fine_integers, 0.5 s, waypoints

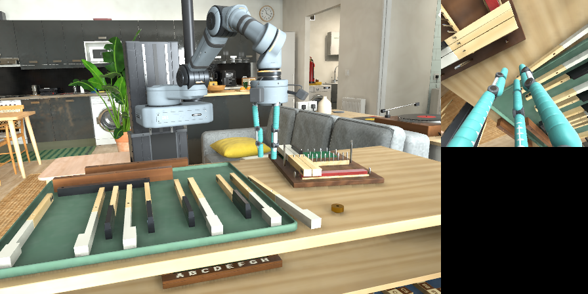R 644 139 90, 0 0 -100, 100 -6 0, 32. Base. Camera 1402 -346 303, -89 40 -21, 41 91 -4
64374,13857,8980,22864,21495,-30,3227,0,0,0

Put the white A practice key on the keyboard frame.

65038,10724,8495,28163,13852,-69,3178,-1,4,1
